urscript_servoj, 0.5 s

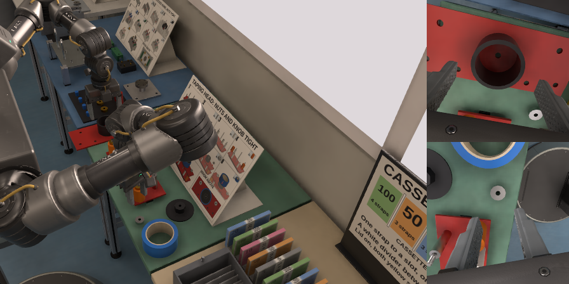R joints 116 14 -112 135 -62 8 99, 363 -118 123, 0 0 -100, -94 -34 0, 39. L joints 113 50 -119 127 -72 5 74, 420 332 92, 0 0 -100, 100 0 0, 92. Torso joints 693. Camera 105 -903 1064, 40 63 -66, 87 -49 6
servoj([2.0266, 0.2452, -1.9474, 2.3642, -1.0819, 0.1326, 1.7192]) # right
rq_move(165) # right
servoj([1.9680, 0.8769, -2.0832, 2.2206, -1.2585, 0.0844, 1.2932]) # left
rq_move(43) # left
set_torso([0.693])

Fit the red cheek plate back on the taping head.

servoj([2.0270, 0.2444, -1.9469, 2.3653, -1.0819, 0.1324, 1.7209]) # right
servoj([1.8955, 0.8724, -2.0954, 2.2008, -1.2282, 0.0132, 1.2856]) # left
